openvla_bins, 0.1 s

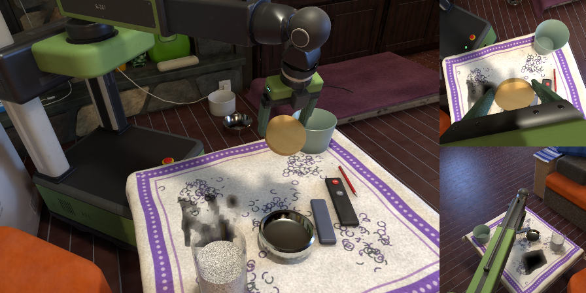R 150 -51 768, -3 61 79, 96 -21 19, 95. Camera 649, -7 -81 -59

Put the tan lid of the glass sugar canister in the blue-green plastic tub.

137 115 138 134 128 132 197
